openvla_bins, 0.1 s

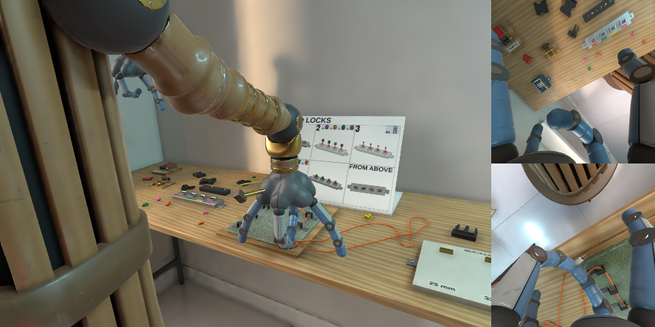R 100 186 712, 8 96 27, 38 -28 88, 0, tips 0 -9 163, 116 0 177, 0 10 163, -117 0 176. L -393 -201 1106, 8 96 27, 93 2 -36, 195, tips 0 110 179, 144 0 159, 0 -110 179, 26 0 114. Base. Camera 419, -8 -96 -27

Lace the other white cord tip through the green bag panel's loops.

123 128 130 129 135 130 0 128 128 128 128 128 128 128 128 128 128 128 128 128 128 128 128 128 128 255 128 128 128 128 128 128 128 128 128 128 128 128 128 128 128
